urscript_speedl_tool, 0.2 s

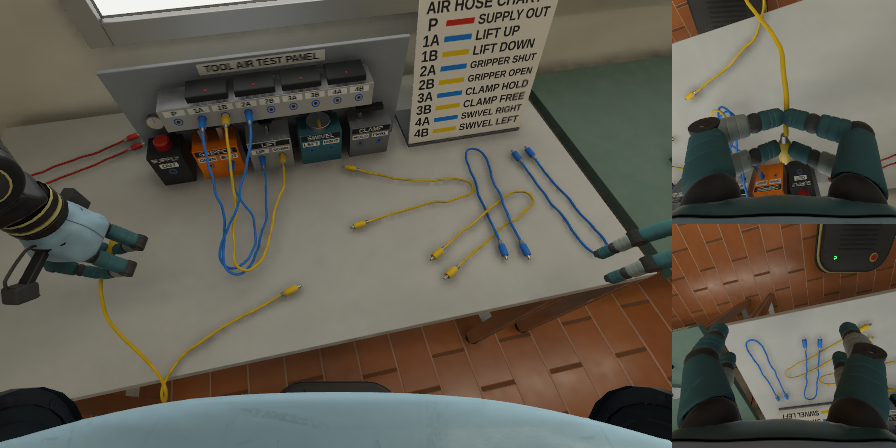R 449 424 184, 0 100 0, -100 0 0, 112, tips 19 -66 131, 19 66 131, -19 66 131, -19 -66 131. L -322 441 189, 1 100 0, -100 1 5, 0, tips 19 6 108, 19 -7 108, -19 -10 108, -19 12 106. Base. Head 0 60. Camera 615, 0 86 51, 100 0 0

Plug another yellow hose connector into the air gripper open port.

speedl(in_tool([0.000, 0.000, 0.000, 0.00, 0.00, 0.00]), a=5) # right
rq_move(0) # right
set_thumb([0.000, 0.000, 0.000]) # right
set_index([0.000, 0.000, 0.000]) # right
set_middle([0.000, 0.000, 0.000]) # right
set_ring([0.000, 0.000, 0.000]) # right
speedl(in_tool([0.094, 0.246, 0.007, 0.00, 0.00, -0.38]), a=5) # left
rq_move(255) # left
set_thumb([0.000, 0.000, 0.000]) # left
set_index([0.000, 0.000, 0.000]) # left
set_middle([0.000, 0.000, 0.000]) # left
set_ring([0.000, 0.000, 0.000]) # left
set_base([0.000, 0.000, 0.00])
set_head([0.00, 0.00])
